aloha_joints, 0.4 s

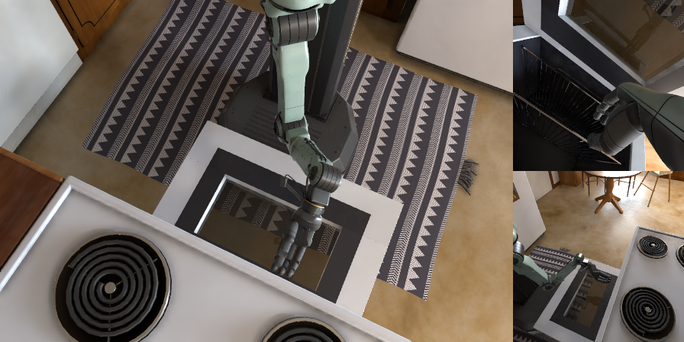R joints -40 8 125 -34 -82 -151, 603 217 607, 99 0 12, 12 0 -99, 32, tips 19 30 149, 27 81 150, 5 81 149, -16 83 145. Torso joints 178. Camera 828 262 1755, -35 -17 -92, -43 90 0
[-0.700, 0.131, 2.187, -0.600, -1.427, -2.642, 0.28, 0.019, 0.030, 0.149, 0.027, 0.081, 0.150, 0.005, 0.081, 0.149, -0.016, 0.083, 0.145, 0.178]

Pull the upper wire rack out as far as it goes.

[-0.628, 0.200, 2.098, -0.543, -1.392, -2.680, 0.28, 0.019, 0.030, 0.149, 0.027, 0.082, 0.150, 0.005, 0.082, 0.150, -0.016, 0.082, 0.145, 0.178]
